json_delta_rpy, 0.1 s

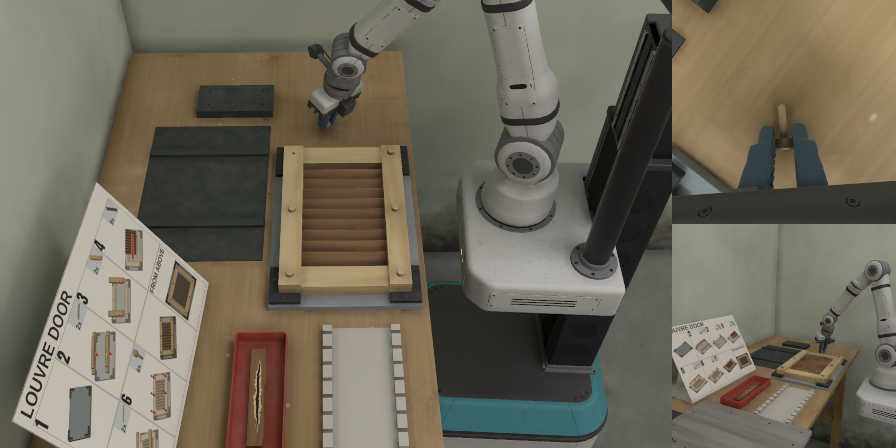R 463 -169 15, 22 -21 -95, -69 -72 0, 14. Base. Camera 374 1135 1175, 3 -66 -75, -100 -5 0

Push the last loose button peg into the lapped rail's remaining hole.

{"arm": {"position": {"x": 0.6, "y": 0.1, "z": 0.4}, "rotation": {"roll": 0.4, "pitch": 0.4, "yaw": 0.0}, "grip": 0.11}}
